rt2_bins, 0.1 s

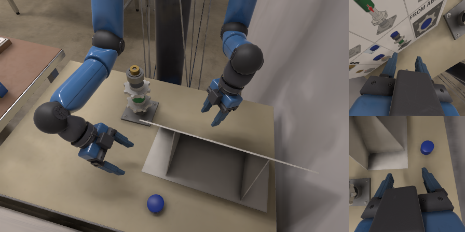R 553 -249 103, 21 61 -77, 94 -33 0, 79. L 460 39 138, 8 -23 -97, -95 -32 0, 50. Base. Camera 807 -170 689, -54 13 -83, 16 99 6

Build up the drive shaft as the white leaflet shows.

0 145 127 128 127 129 127 42 128 128 128 128 128 128 119 128 128 128
